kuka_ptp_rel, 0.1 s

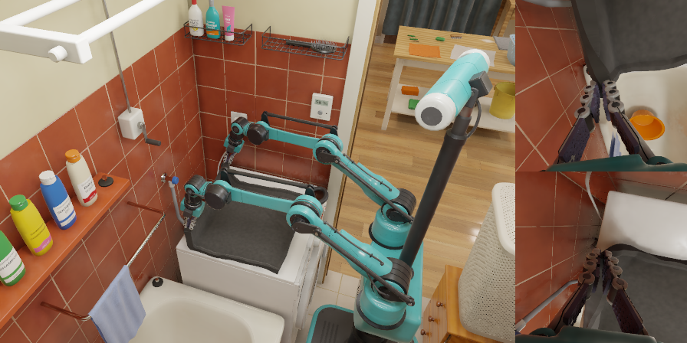R joints 13 65 97 0 71 78, 840 -361 132, 32 -7 -95, -95 -1 -32, 4. L joints -7 63 98 0 76 -83, 824 88 130, 23 -2 -97, -97 0 -23, 5. Torso joints 166. Camera 204 1028 1350, 25 -72 -64, -94 -33 1

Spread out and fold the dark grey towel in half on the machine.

R: PTP_REL {A1 0.33, A2 -2.14, A3 -0.26, A4 -0.05, A5 3.00, A6 -0.33}
R: GRIP(0.0)
L: PTP_REL {A1 -0.22, A2 -2.70, A3 0.25, A4 -0.12, A5 2.43, A6 0.19}
L: GRIP(6.7)
